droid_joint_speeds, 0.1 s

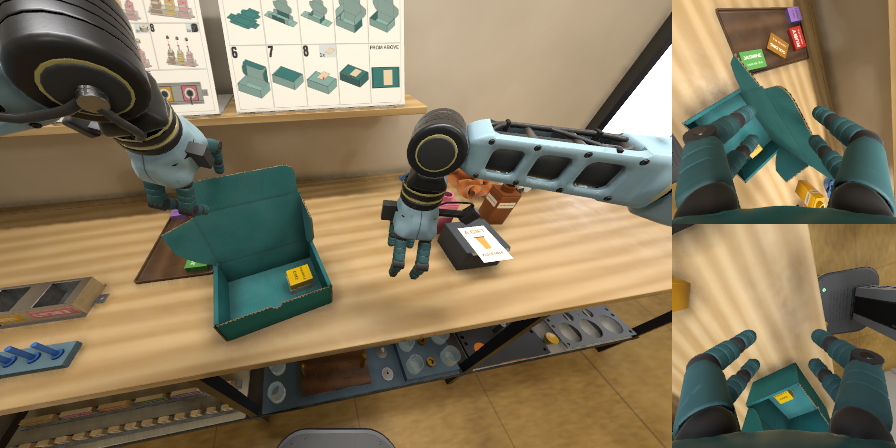R joints 116 43 -100 113 110 -90 -103, 407 -128 159, -1 0 -100, -99 14 1, 57, tips 19 -36 131, 19 36 131, -19 36 131, -19 -36 131. L joints 143 53 -106 122 -84 96 56, 441 219 297, 52 21 -82, 85 -18 49, 58, tips 19 37 131, 19 -37 131, -19 -37 131, -19 37 131. Torso joints 571. Base. Head 0 43. Camera 136 0 496, 73 0 -68, 0 -100 0

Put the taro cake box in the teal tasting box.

[-0.01, 0.00, -0.01, 0.01, -0.01, 0.01, 0.00, 0.49, 0.000, 0.000, 0.000, 0.000, 0.000, 0.000, 0.000, 0.000, 0.000, 0.000, 0.000, 0.000, 0.10, 0.54, -0.47, 0.18, -1.03, -0.01, -1.09, 0.47, 0.000, 0.000, 0.000, 0.000, 0.000, 0.000, 0.000, 0.000, 0.000, 0.000, 0.000, 0.000, 0.005, 0.000, 0.000, 0.00, 0.00, 0.00]
